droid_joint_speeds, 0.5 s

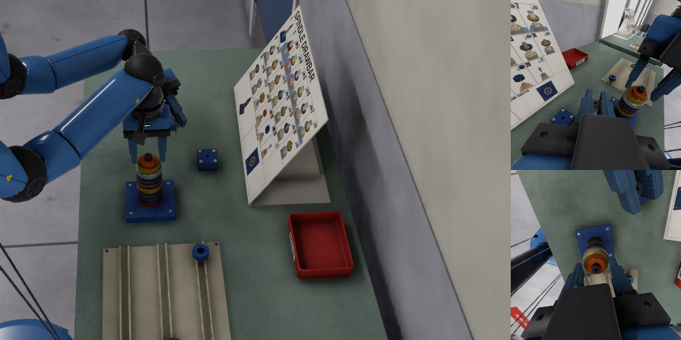R joints -45 29 73 0 -102 -45, 450 161 1018, 0 0 -100, 100 1 0, 49. L joints 34 10 76 70 -95 -97, 518 259 1019, 43 -83 -34, -89 -46 0, 14. Torso joints 845. Base. Camera 451 -1013 2175, 14 69 -71, 99 -13 6

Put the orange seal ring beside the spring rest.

[0.00, -0.01, -0.01, 0.00, 0.02, 0.00, 0.48, 0.00, 0.00, 0.00, 0.00, 0.00, 0.00, 1.00, 0.000, 0.000, 0.000, 0.000]
